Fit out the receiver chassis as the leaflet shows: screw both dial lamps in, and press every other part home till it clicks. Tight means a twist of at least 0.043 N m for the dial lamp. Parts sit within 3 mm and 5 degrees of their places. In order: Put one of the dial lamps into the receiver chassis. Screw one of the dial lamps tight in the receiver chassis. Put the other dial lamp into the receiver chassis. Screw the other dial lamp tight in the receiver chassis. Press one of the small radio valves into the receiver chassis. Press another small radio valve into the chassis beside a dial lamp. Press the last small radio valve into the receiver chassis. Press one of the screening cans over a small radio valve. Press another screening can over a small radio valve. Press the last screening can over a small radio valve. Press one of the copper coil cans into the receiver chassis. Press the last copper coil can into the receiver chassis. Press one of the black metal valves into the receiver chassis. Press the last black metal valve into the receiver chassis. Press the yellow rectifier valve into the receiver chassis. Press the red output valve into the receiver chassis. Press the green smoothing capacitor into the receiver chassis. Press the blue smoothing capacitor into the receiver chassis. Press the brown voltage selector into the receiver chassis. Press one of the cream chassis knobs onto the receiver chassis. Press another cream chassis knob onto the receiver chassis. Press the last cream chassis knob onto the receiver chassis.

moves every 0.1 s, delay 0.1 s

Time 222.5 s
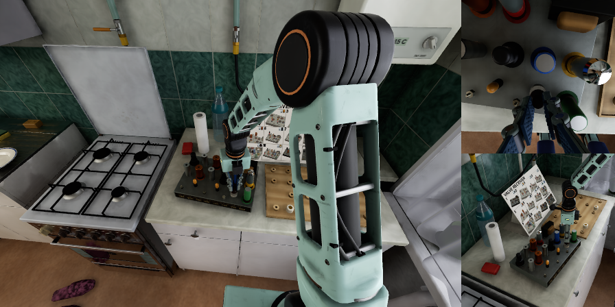C543 R504651363500600500598500519016e526517306

hold
R500501500
R500502500
R500504500
R500505500
R500506500
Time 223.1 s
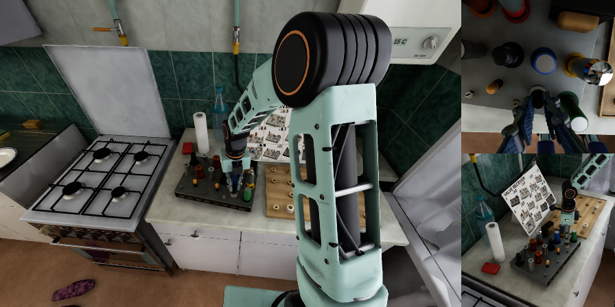C543 R504652363500600500598500519016e526518307

R500505500
R500505500
R500505500
R499506499
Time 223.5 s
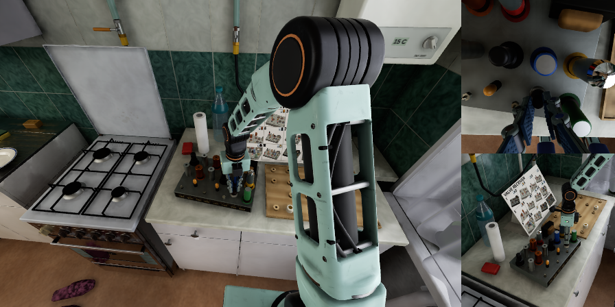C543 R504654363500600500598500519016e526519308

R499507499
R500509499
R500511499
R500501501
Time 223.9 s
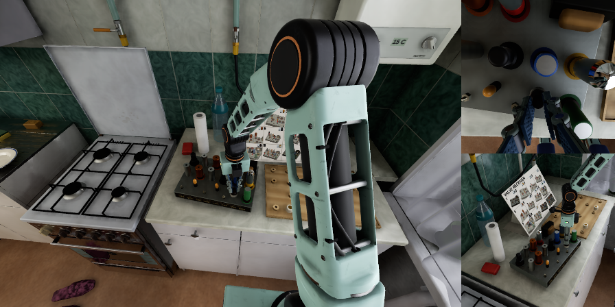C543 R504655364500600501598500519016e525519309

R500501500
hold
hold
hold
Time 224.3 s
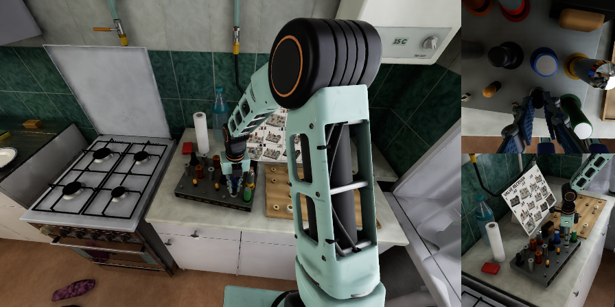C543 R504654363500600500598500519016e526519308

hold
R500501499500500500514
R500501499500500500511
hold
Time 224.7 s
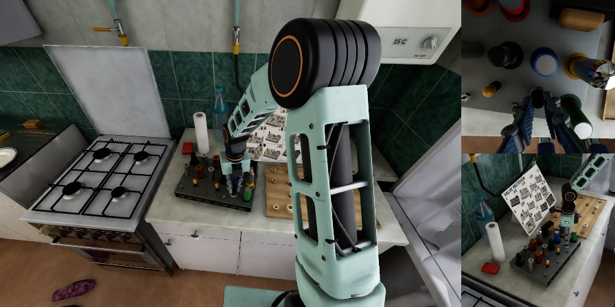C543 R504655363500600500598500519025e526519308

hold
hold
hold
R500488500
R500474500500500500518
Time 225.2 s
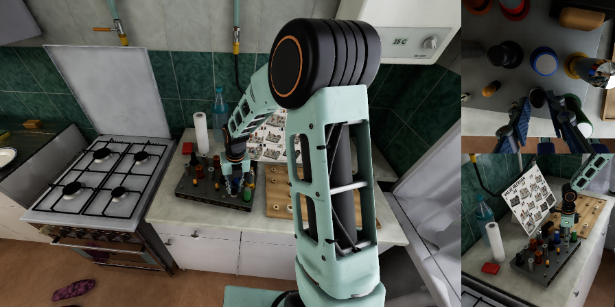C544 R504653363500600500598500519027e526518307

R501463500500499500500
R502457499500497500500
R505449498500496500500
R511445497499495500500
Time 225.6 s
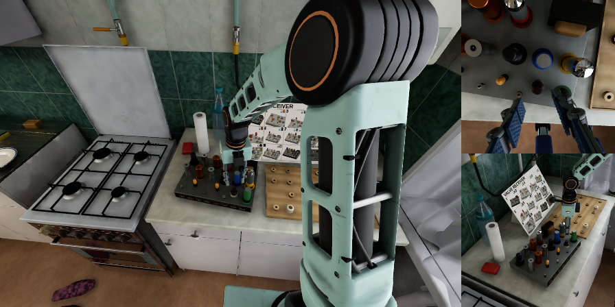C544 R505634362500600501597500522045e529511295

R524454495499494500500
R539470493499494500500
R549496491499495500500
R552521489499495500500
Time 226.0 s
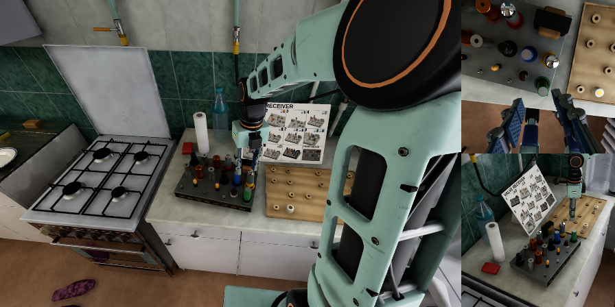C543 R517620360499600501595501530045e534506286

R550536489500494499500
R548540488500494499500
R545540488500494500500
R544540489500494500500
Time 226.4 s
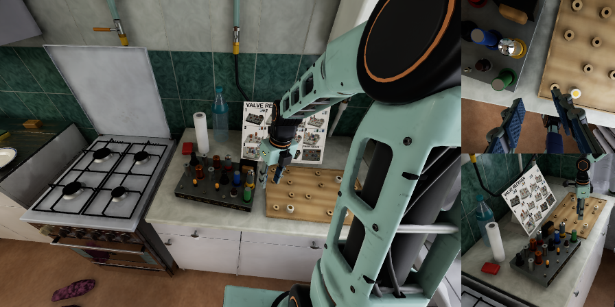C543 R539635355499600500592501538045e539507288

R543539490500495499500
R540538490500495499500
R532535492500494499500
R523530495501494499500
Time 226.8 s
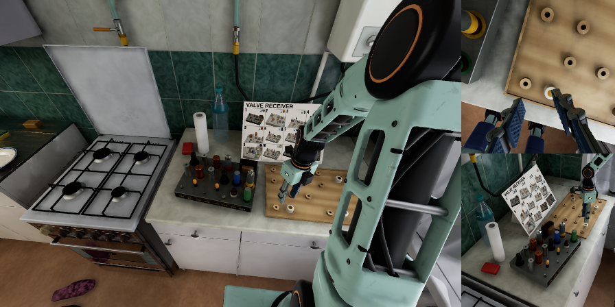C543 R557653350499600499589501546045e548512297

R512522497501495499500
R504514498500497499500
R501507499
hold
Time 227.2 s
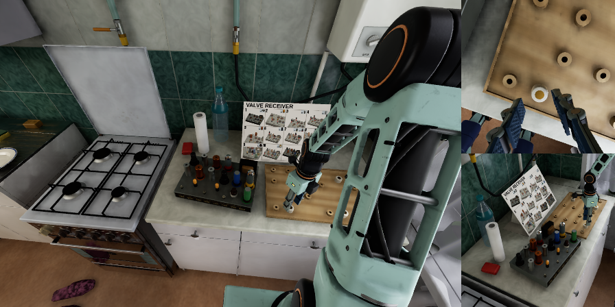C543 R562661349500600500586500552045e553517304

R500500500500500500500
hold
R500501501
R500506502
R500512503
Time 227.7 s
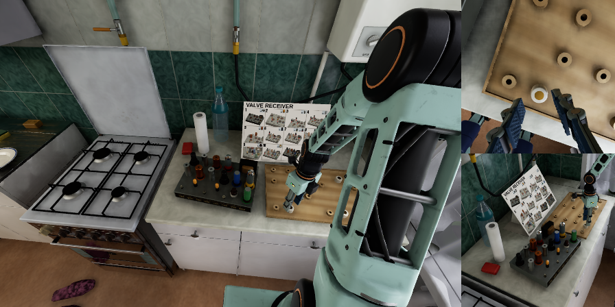C543 R562662350500600500586500552045e553518305

R500514502
R500514501
R500511500
R501507501
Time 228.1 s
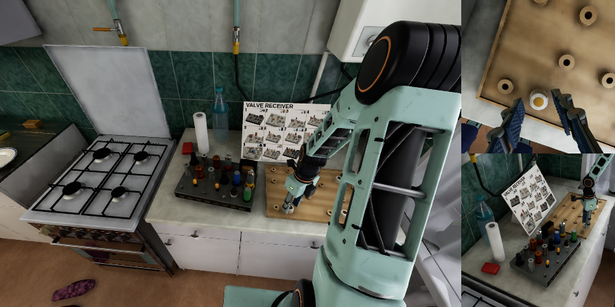C543 R562667350500600500586501552045e554520308

R501503501
R500501500
hold
R500500500500500500477
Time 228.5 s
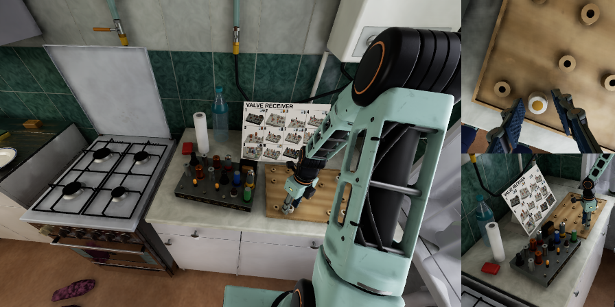C543 R562669350500600500586500552045e555522310

hold
R500500500
hold
hold
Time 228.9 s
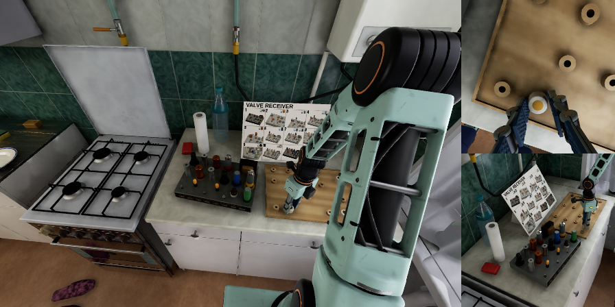C543 R562669350500600500586500552029e555522310

hold
R500500500500500500492
hold
hold
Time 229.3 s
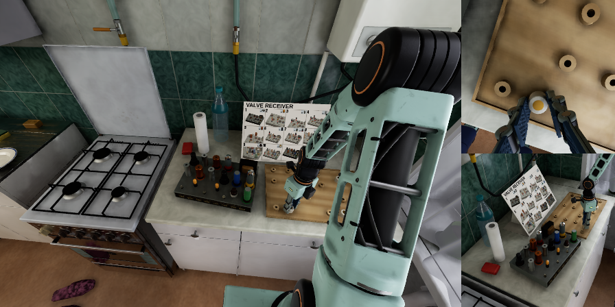C543 R562669350500600500586500552028e555522310

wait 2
R500491501
R499480501
R495469500
R489462501500499500500
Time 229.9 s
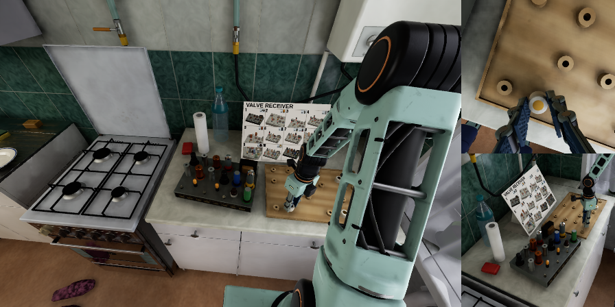C543 R562665351500600500586500552028e554519307

R477458504
R466460505
R457467508499499500500
R451475509
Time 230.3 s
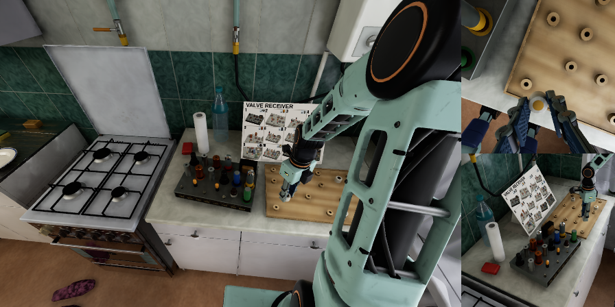C543 R550646352500600500585500552028e544510293

R447482511500499501500
R445487512
R445492512500499501500
R444495511
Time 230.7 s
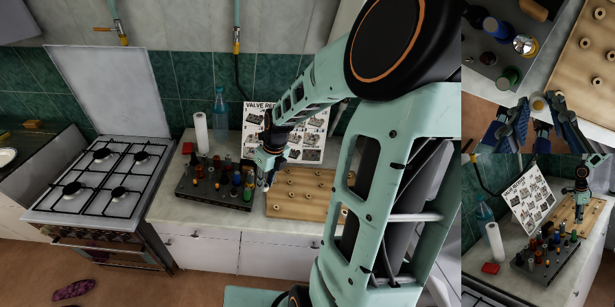C543 R530639357500600500584500553028e538509292

R444499510500499500500
R443501510
R442503510500499501500
R441503509
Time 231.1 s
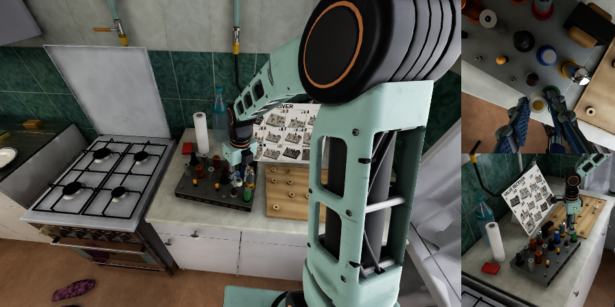C543 R502638362500600500584500555028e527513300

R442504509501499501500
R442506510501498501500
R443508510
R443509510
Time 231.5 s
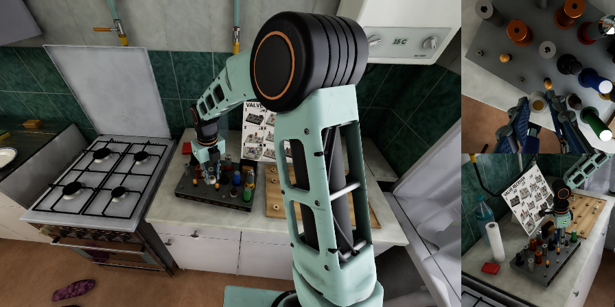C543 R476640366500600499583500556028e516521308

R444512510501499500500
R447516511
R458520509501499501500
R473522506
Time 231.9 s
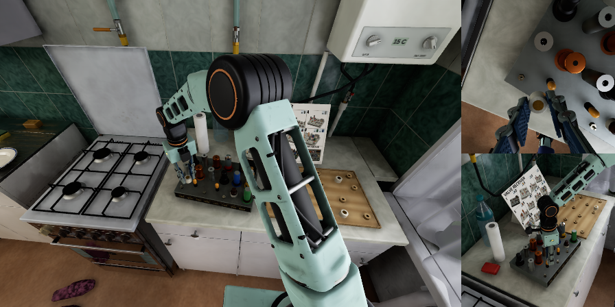C543 R455645370501600500582500557028e505530313

R486519503501499501500
R495514502
R499508501
hold
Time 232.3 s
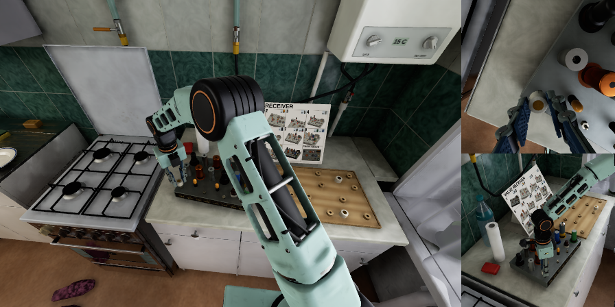C543 R447653372500600500581500558028e499538317

hold
hold
hold
R502501500
R502503500
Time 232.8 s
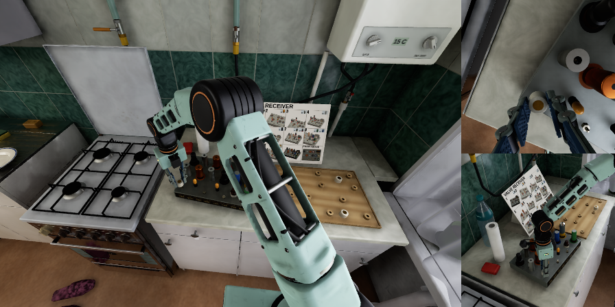C543 R447654372500600500581500558028e499538317

R502504500
R501505500
R501505500
R501505500
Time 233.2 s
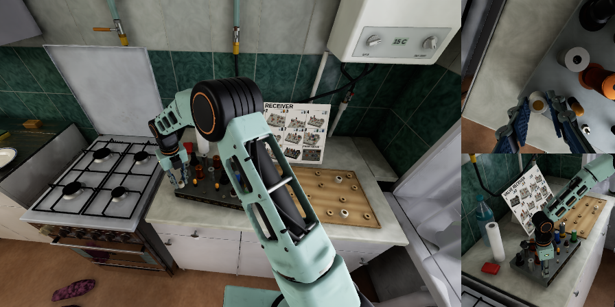C543 R448656372500600500581500558028e499538318

R501506500
R501507499
R501507499
R501506500
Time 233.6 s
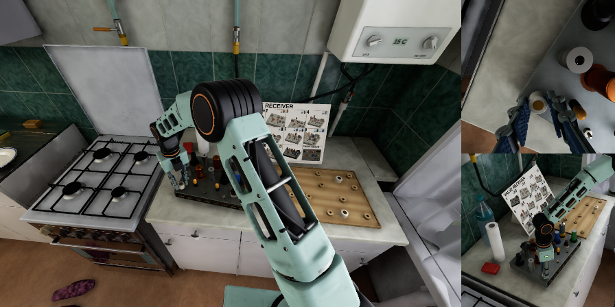C543 R448658372499600501581500558028e498539318

R501508500
R500500500500500500500
R501500500
hold
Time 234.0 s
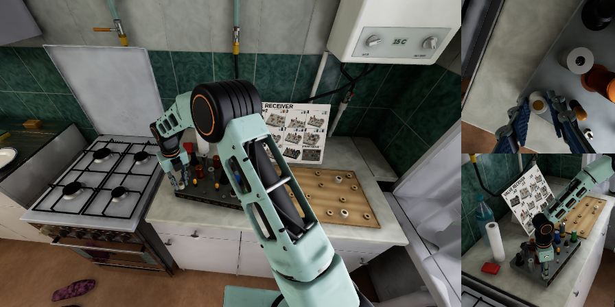C544 R448658372499600500581500558028e499539318

hold
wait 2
R501500500500500500515
R501500499499500499511
R501500500
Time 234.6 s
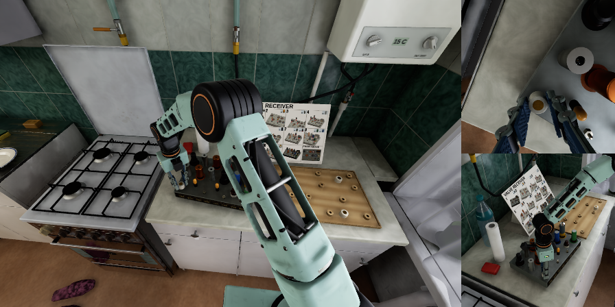C543 R448658372499600500581500558035e499539318

hold
hold
hold
R499488500
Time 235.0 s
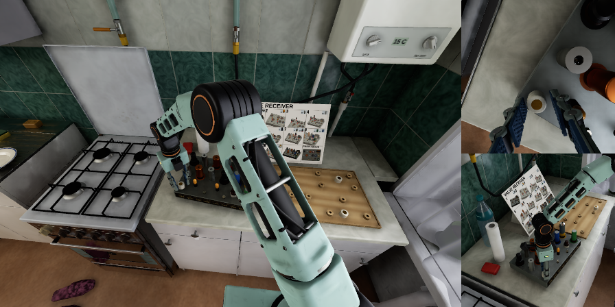C543 R448658372500600500581500558040e498540319

R500475500
R503464499
R509458499500499500506
R522454496
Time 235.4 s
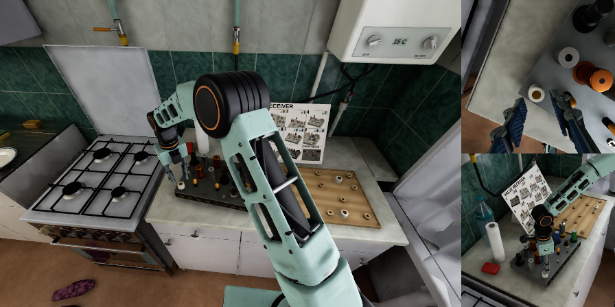C543 R449646371500600500581500558040e501535316

R536455493
R549464491500499500500
R557476491
R561487491499499500500
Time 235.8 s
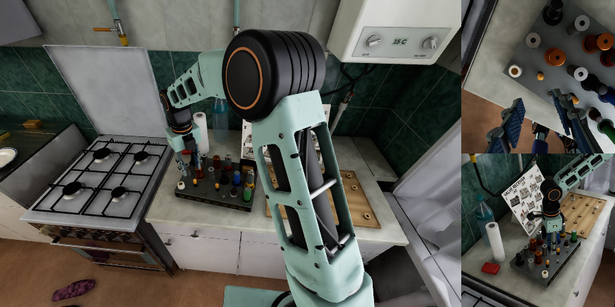C543 R466629369499600501580500560046e512521307

R564494491
R565499491
R564502491499499499500
R564505491
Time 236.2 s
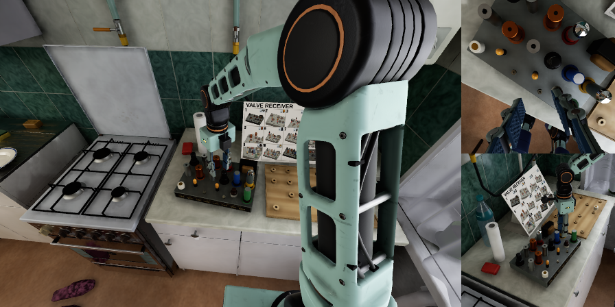C543 R494627365499600501580501560046e526512297

R563507491
R562509490500499499500
R563512489
R564513489499499499500
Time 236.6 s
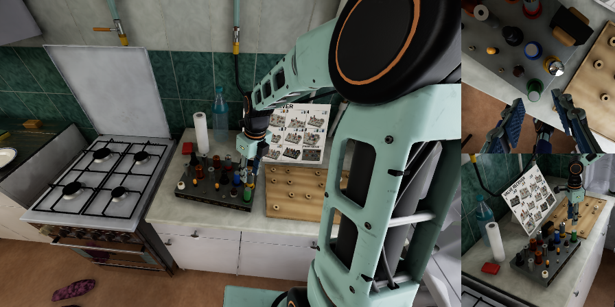C543 R525631360499600501579500562046e537508290

R565513490
R563515490500499500500
R563518490
R562519490500499499500
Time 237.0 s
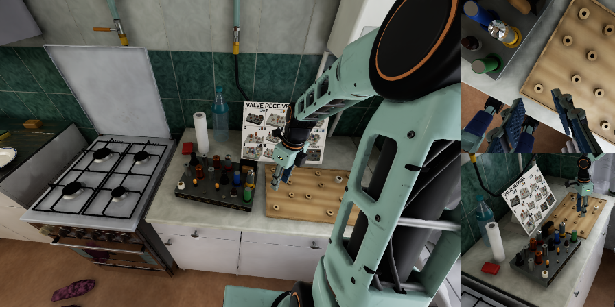C543 R553638355499600500578501563046e546509290

R560518490
R560517489
R560516489500499499500
R560517490
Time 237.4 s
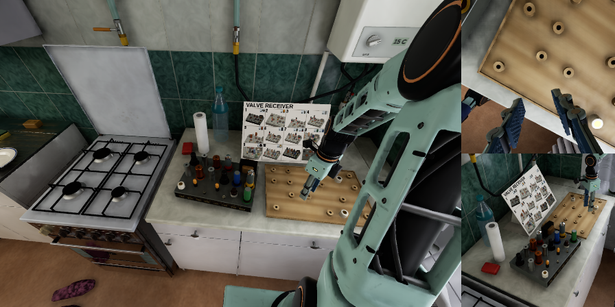C543 R576644351499600500577501564046e554511293

R560519492
R559520492500499499500
R555519491
R544518492
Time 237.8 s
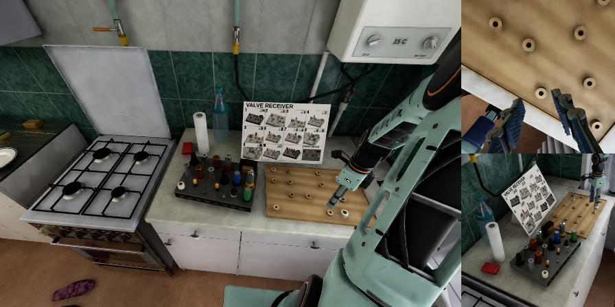C543 R602653347499600499576501565046e568518297

R532518494501499499500
R519516497
R508512499
R502506501
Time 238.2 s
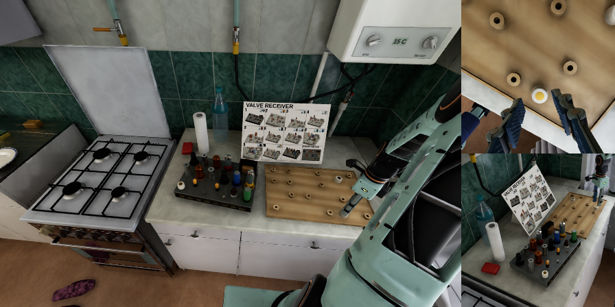C543 R614660345499600500575501566046e578524299

hold
hold
hold
R499507499
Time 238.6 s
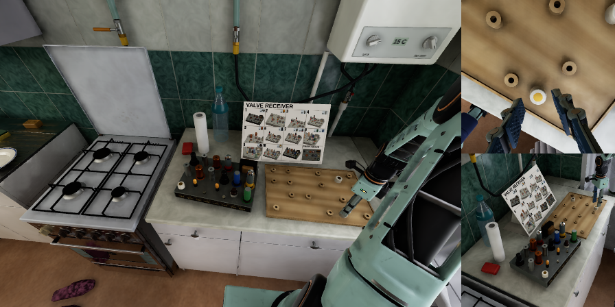C543 R615661345500600500575500566046e579525300

R499513498
R500515499
R501513500
R500510500
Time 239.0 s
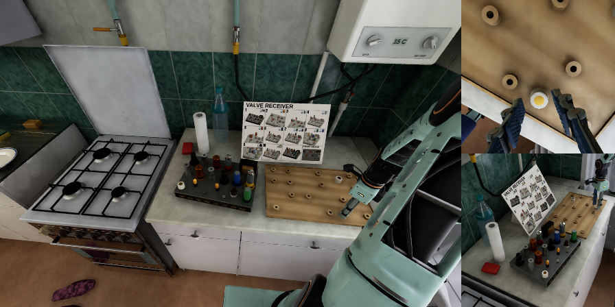C543 R615666344500600500575500566046e580527301

R500507500
hold
hold
R500500500500500500477
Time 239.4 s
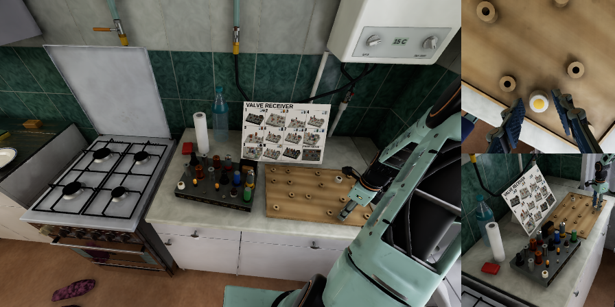C543 R615669344500600500575500566046e581529303

R500500500
hold
hold
hold
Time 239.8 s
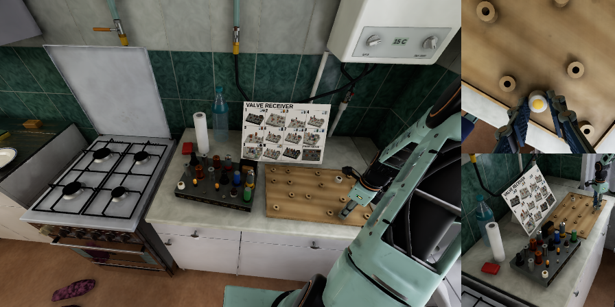C543 R615669344500600500575500566028e582529303

hold
R500500500500500500493
R500500500500500500504
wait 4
R499490500
R496480501
R486473502
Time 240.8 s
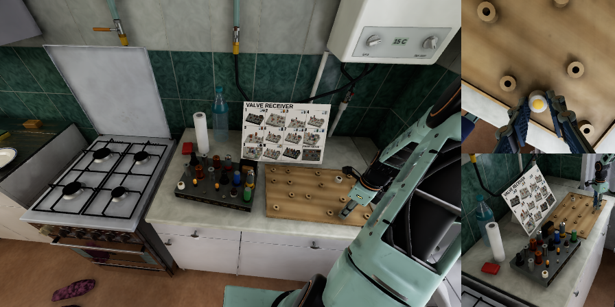C544 R614667344500600500575500566028e581528302

R475471503500499500500
R460472504
R448475506499499500500
R443479508499498501500
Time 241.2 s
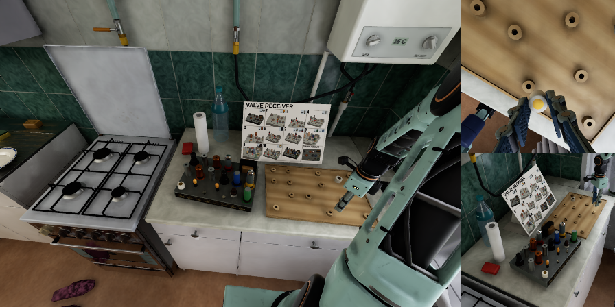C543 R604655346500600501575499566028e571519297

R441483510
R441486509500499501500
R440487508500498500500
R439487508
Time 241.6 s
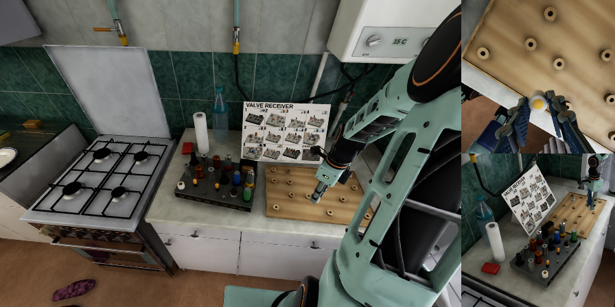C543 R575646350500600500573499568028e554511293

R437487509499499501500
R437487509
R439488508500498501500
R438490507
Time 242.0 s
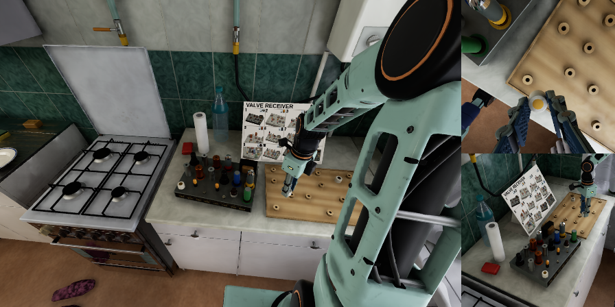C543 R548641354501600500572500569028e543509291

R438491507500498501500
R438492508
R440493509500499501500
R439496510500499501500
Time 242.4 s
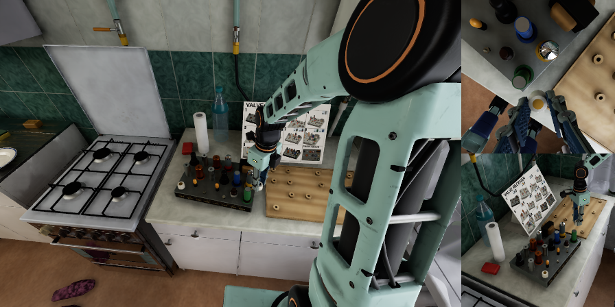C543 R521637357500600500570500571028e535509293

R439499510500498501500
R438503510
R439507510501499501500
R444515509501498501500
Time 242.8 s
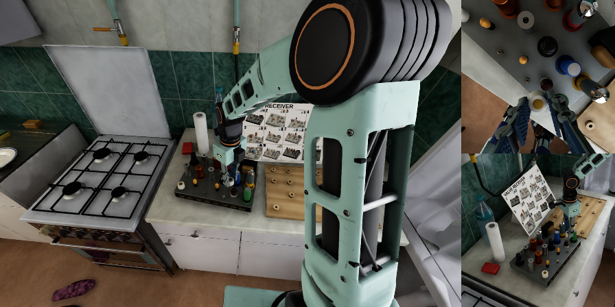C543 R493637361500600499569501573028e525515301

R452522508
R466527506
R481528504501499501500
R492523502501498501500
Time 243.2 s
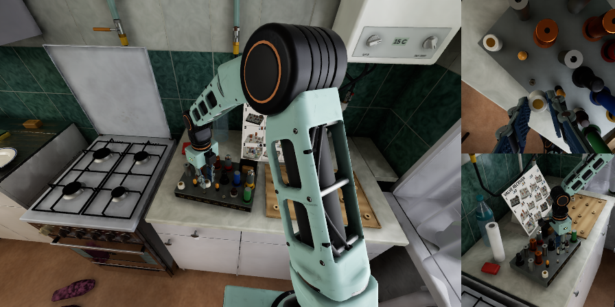C544 R476645364500600499568500574028e517521308

R497516501
R499508500
hold
hold
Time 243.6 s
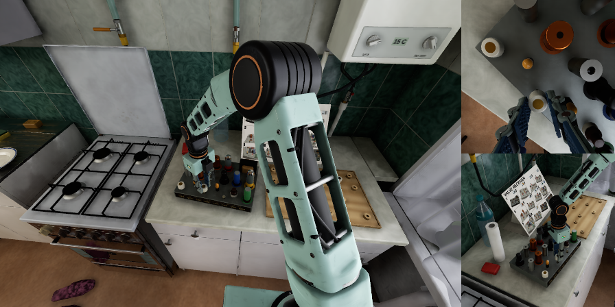C543 R473653365499600500566500575028e514525312

R501500500
hold
R500501500
R499502499
R499504500
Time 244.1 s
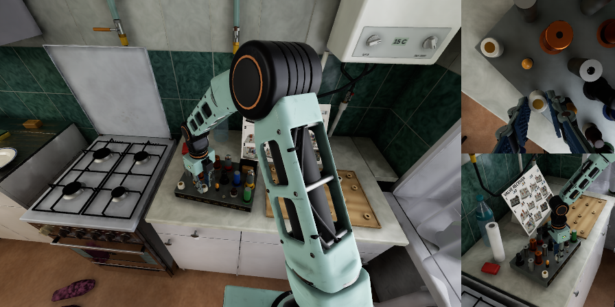C543 R473653365499600500566500575028e514525312

R500505500
R500506500
R500506500
R500506500
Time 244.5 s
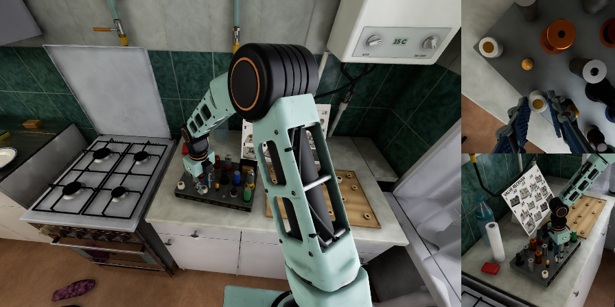C543 R473655364499600500566500575028e514526313

R500506500
R500506500
R500505500
R500506500
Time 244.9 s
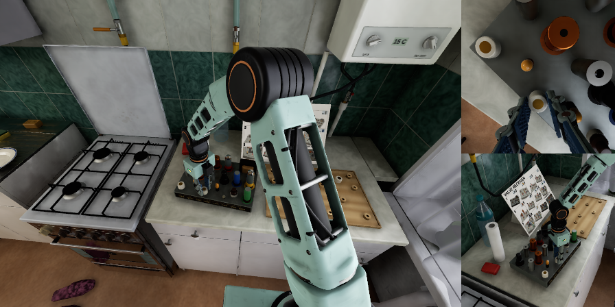C543 R473658365499600500566500575028e513527314

R500508500
R500500500
hold
hold
